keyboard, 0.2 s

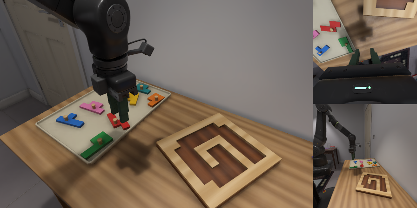R -96 307 374, 0 100 -1, 63 -1 -77, 32. Base. Camera 513, -1 60 80, 100 2 0

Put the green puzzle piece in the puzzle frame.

> a33 f48 w28 e7
